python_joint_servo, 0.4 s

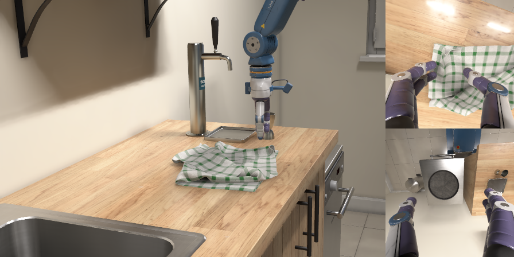R joints 164 1 84 -1 -79 -90, 532 -234 1334, 0 0 -100, 0 100 0, 126, tips 0 -75 146, 12 74 147, -12 74 147. L joints 137 27 108 -39 -31 -62, 496 340 986, 0 0 -100, -22 98 0, 50, tips 0 34 145, 12 -33 146, -12 -33 146. Torso joints 838. Camera 76 1709 1340, 40 -88 -23, -91 -41 -4
right.servo_j([2.871, 0.023, 1.473, -0.022, -1.382, -1.576])
right.gripper.move(0.126)
right.move_thumb(0.000, -0.075, 0.146)
right.move_index(0.012, 0.074, 0.147)
right.move_middle(-0.012, 0.074, 0.147)
left.servo_j([2.383, 0.472, 1.880, -0.688, -0.537, -1.076])
left.gripper.move(0.050)
left.move_thumb(0.000, 0.034, 0.145)
left.move_index(0.012, -0.033, 0.146)
left.move_middle(-0.012, -0.033, 0.146)
torso.move(0.838)

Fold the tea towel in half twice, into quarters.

right.servo_j([2.871, 0.021, 1.473, -0.021, -1.382, -1.575])
left.servo_j([2.390, 0.475, 1.863, -0.687, -0.561, -1.045])
